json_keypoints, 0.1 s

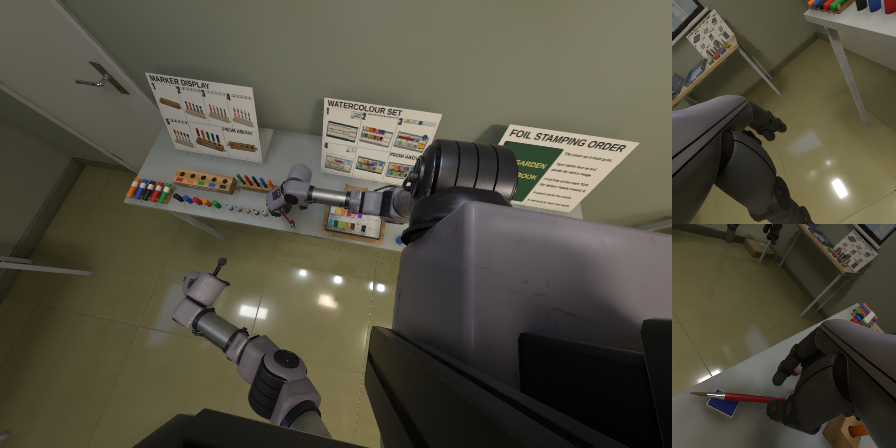R 443 -331 50, 0 0 -100, 90 44 0, 7, tips 15 31 124, 22 61 126, 5 43 74, -11 40 66, -27 38 59. L 622 -23 60, 0 0 -100, -100 0 0, 96, tips 15 12 123, 26 -105 124, 5 -106 125, -16 -106 122, -40 -102 103. Base. Camera 170 -51 887, 6 -31 -95, -98 -19 0
{"right": {"points": [443.3, -330.8, 169.9, 430.9, -337.0, 50.0, 454.9, -325.1, 49.9], "thumb": [14.9, 30.7, 124.4], "index": [21.7, 61.5, 125.5], "middle": [5.0, 43.4, 73.8], "ring": [-11.3, 39.8, 65.8], "little": [-27.1, 37.6, 58.8]}, "left": {"points": [621.8, -23.5, 179.6, 563.8, -23.5, 59.6, 679.8, -23.5, 59.6], "thumb": [15.0, 12.0, 123.1], "index": [25.9, -105.4, 124.4], "middle": [5.0, -106.2, 125.3], "ring": [-16.1, -106.3, 121.7], "little": [-39.7, -102.0, 103.2]}, "base": [0.0, 0.0, 0.000]}

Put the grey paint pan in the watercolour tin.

{"right": {"points": [442.7, -330.7, 165.5, 430.4, -337.2, 45.5, 454.7, -325.2, 45.4], "thumb": [14.8, 30.2, 124.6], "index": [21.5, 62.2, 125.7], "middle": [5.0, 43.5, 74.3], "ring": [-11.3, 39.9, 66.3], "little": [-27.1, 37.6, 59.1]}, "left": {"points": [622.2, -23.5, 179.8, 564.1, -23.5, 59.8, 680.1, -23.5, 59.7]}, "base": [0.0, 0.1, 0.000]}
